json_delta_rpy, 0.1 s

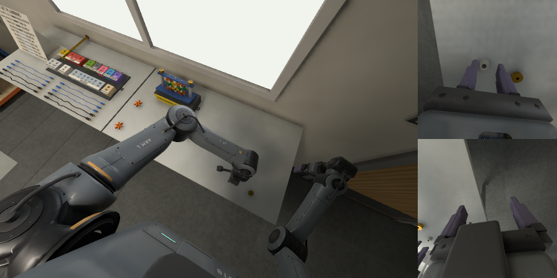R 525 -384 101, 0 0 -100, 0 -100 0, 94. L 347 -55 49, 0 0 -100, 100 1 0, 39. Base. Head 28 69. Camera 209 26 850, 32 17 -93, 46 -89 0

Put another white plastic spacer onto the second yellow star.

{"left": {"position": {"x": -1.4, "y": -2.9, "z": -2.1}}}
